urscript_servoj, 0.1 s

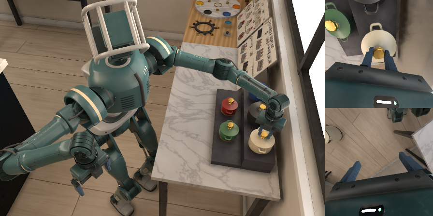R joints 52 92 -19 126 -68 115 -140, 275 -381 324, 0 0 -100, 0 100 0, 110. L joints 84 27 -71 46 75 -97 -65, 624 282 183, 0 0 -100, 99 13 0, 31. Torso joints 405. Base. Camera 737 -598 1216, -41 52 -75, 78 63 1
servoj([0.9130, 1.6092, -0.3365, 2.2025, -1.1839, 2.0111, -2.4453]) # right
rq_move(0) # right
servoj([1.4657, 0.4732, -1.2466, 0.8109, 1.3117, -1.7007, -1.1388]) # left
rq_move(184) # left
set_torso([0.405])
set_base([0.000, 0.000, 0.0000])

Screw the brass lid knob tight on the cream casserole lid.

servoj([0.9112, 1.6104, -0.3383, 2.2036, -1.1854, 2.0076, -2.4462]) # right
servoj([1.4800, 0.4774, -1.2964, 0.8076, 1.3532, -1.6793, -1.5374]) # left
rq_move(255) # left
set_base([0.000, 0.000, -0.0002])
